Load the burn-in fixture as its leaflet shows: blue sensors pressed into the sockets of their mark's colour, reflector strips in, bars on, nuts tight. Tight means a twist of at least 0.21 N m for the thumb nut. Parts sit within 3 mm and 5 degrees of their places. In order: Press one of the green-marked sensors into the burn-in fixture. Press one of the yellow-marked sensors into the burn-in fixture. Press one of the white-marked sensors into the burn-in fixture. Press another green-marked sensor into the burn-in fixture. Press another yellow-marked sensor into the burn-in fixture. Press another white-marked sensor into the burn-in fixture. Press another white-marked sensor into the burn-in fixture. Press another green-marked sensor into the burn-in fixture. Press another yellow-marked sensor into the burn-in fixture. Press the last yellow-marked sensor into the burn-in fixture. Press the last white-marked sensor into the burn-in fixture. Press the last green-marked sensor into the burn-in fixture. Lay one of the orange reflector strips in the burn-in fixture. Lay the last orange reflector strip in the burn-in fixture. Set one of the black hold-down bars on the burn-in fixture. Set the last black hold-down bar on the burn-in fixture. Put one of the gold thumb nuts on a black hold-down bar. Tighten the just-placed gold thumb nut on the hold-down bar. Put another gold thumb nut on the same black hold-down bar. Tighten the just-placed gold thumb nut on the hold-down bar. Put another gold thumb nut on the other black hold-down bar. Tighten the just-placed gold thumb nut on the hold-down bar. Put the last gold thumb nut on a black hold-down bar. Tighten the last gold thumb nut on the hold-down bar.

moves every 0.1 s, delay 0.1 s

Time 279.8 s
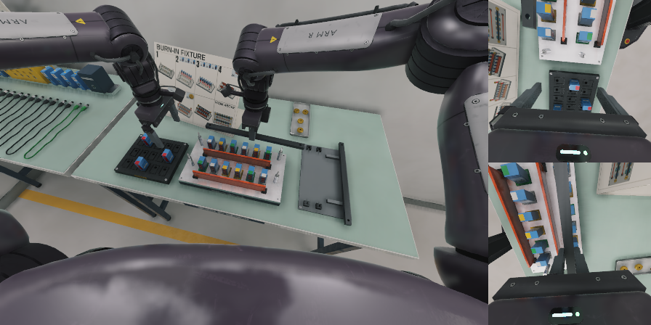C556 R506612353500600499527501596018e560518303 L437607351501600499478499402110e398516291

R479500505501497501500
R483503504
R487507503500499500500
R491509501
R495509500
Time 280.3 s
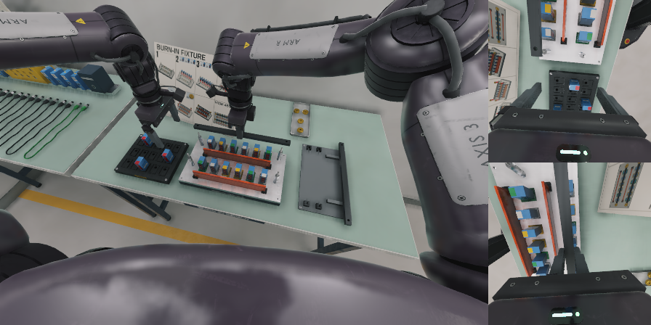C556 R496615356500600499522501597018e549521304 L437607351501600499478499402110e398516291

R498509499
R500506499
R501504499
R502502499
hold
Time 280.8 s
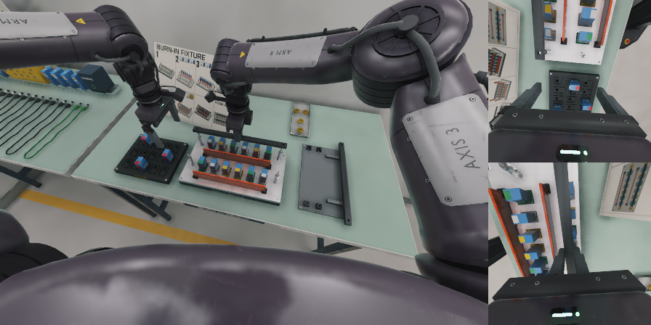C556 R495619356500600499522501597018e547525305 L437607351501600499478499402110e398516291

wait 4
R502499498
hold
R502499498
hold
hold
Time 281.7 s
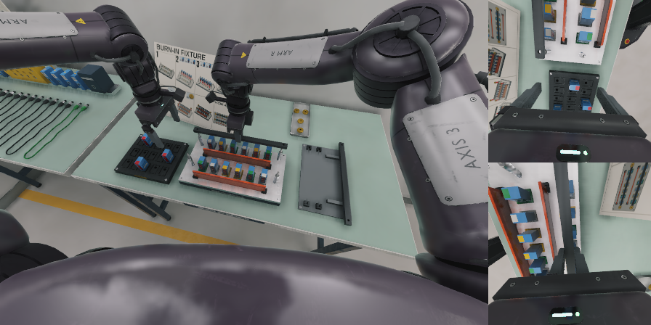C556 R495620356500600499522501597018e547525305 L437607351501600499478499402110e398516291

hold
R500500499
R500501499
R500502499
hold
R501500499
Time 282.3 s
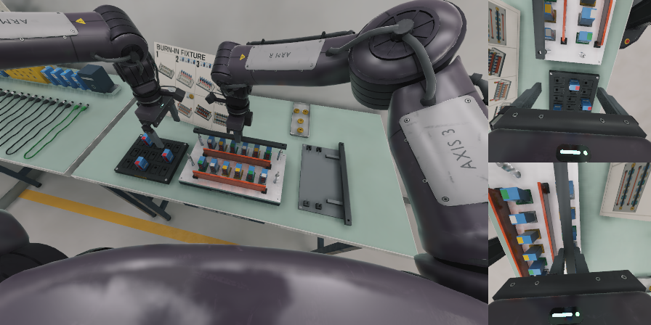C556 R495621356500600499522501597018e547526305 L437607351501600499478499402110e398516291

hold
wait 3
R501499498500501500500
hold
R501500498
hold
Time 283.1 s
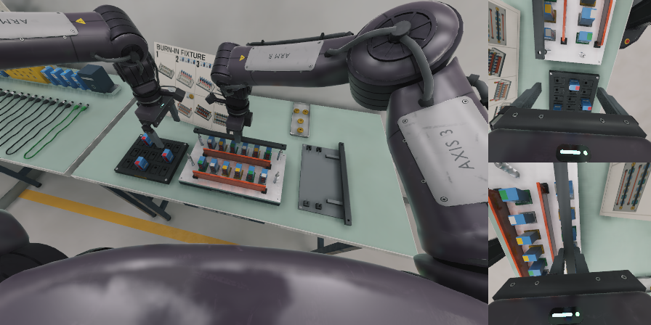C556 R495621356500600499523501597018e546526305 L437607351501600499478499402110e398516291

hold
R501500499
R501501499
R501501498
R501501498
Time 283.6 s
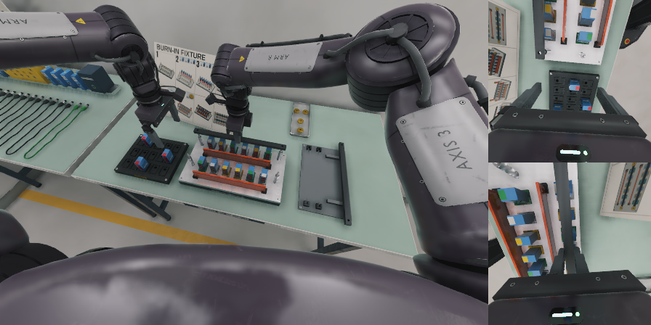C556 R495622357500600499523501597018e546527305 L437607351501600499478499402110e398516291

R501502498
R502502499
R502502499
R501502498
R501503498
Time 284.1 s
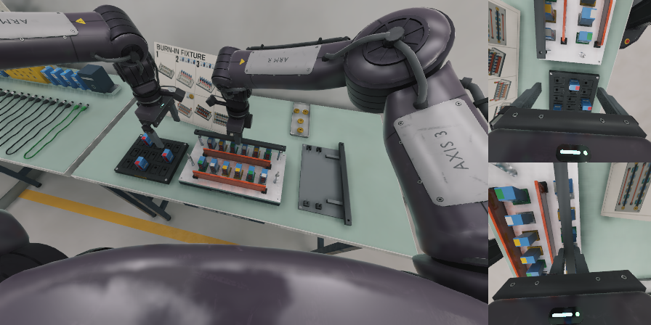C556 R495623356500600499523501597018e546527306 L437607351501600499478499402110e398516291

R501503498
R501503499
R501503499
R501503498
R501503498
